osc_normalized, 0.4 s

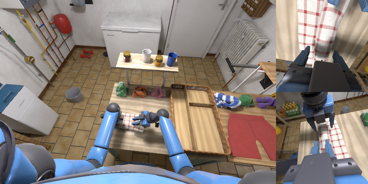R 418 65 123, 0 77 -64, 100 0 0, 23. L 430 185 62, 4 0 -100, -100 0 -4, 80. Base. Head 6 54. Camera 103 7 918, 58 6 -81, 10 -99 0

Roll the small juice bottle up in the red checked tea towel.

[0.000, 0.000, 0.000, 0.000, 0.000, 0.000, 0.50, -0.033, -0.001, -0.022, -0.002, -0.408, 0.001, -0.69, 0.000, 0.000, 0.000, 0.000, 0.000]
